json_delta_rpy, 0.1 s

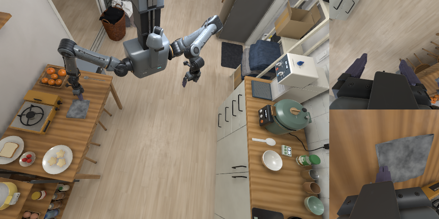R -74 -648 27, 33 -17 -93, 82 -43 37, 1. L 370 170 386, 0 0 -100, 0 -100 0, 94. Base. Camera 833 -357 1342, -33 25 -91, 46 89 7

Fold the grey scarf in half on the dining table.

{"right": {"position": {"x": 4.1, "y": -2.4, "z": 5.7}, "grip": 0.00}}
